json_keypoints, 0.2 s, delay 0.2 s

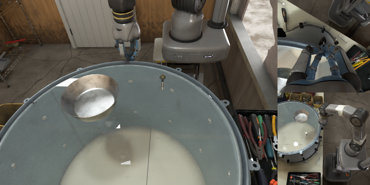R 302 -202 371, 0 -1 -100, 29 96 -1, 3, tips 0 -6 120, 10 0 124, 0 10 126, -8 0 122. Camera 822 -83 751, -68 -13 -72, -11 99 -8
{"arm": {"points": [301.4, -200.6, 491.0, 298.6, -212.7, 371.1, 305.3, -190.6, 370.9], "thumb": [0.0, -6.5, 120.4], "index": [10.3, 0.0, 123.5], "middle": [0.0, 10.0, 125.6], "ring": [-7.6, 0.0, 121.9]}}

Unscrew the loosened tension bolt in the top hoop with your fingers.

{"arm": {"points": [301.0, -201.7, 487.2, 309.6, -214.4, 367.2, 292.6, -189.6, 367.1], "thumb": [0.0, -14.3, 128.1], "index": [2.6, 0.0, 121.6], "middle": [0.0, 9.0, 122.8], "ring": [-9.7, 0.0, 124.5]}}
